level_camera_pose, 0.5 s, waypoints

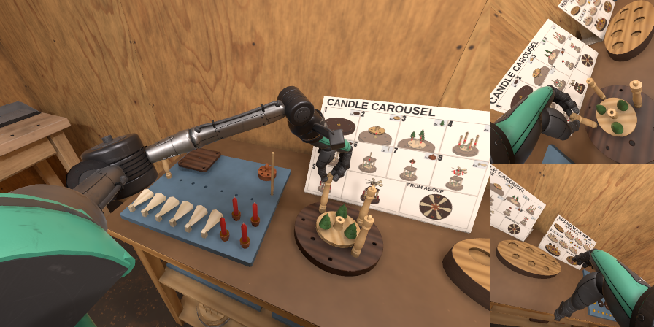R 539 176 -57, 15 97 20, 57 -25 78, 96, tips 15 -12 123, 21 106 124, 4 106 125, -13 107 122, -28 104 102. L 189 356 429, 1 100 0, -93 1 -36, 10, tips 15 -34 124, 24 -58 125, 6 -60 125, -10 -43 56, -22 -42 51. Base. Head 36 32. Camera 508, -3 58 81, 100 5 0
R635544236515597520557475578096t500500500i500500500m500500500r500500500l500500500 L547589357501600500407501464010t500500500i500500500m500500500r500500500l500500500 B500500500 E500500

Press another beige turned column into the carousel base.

L547592357501600502407502464000t501484496i498507498m499508497l501501501
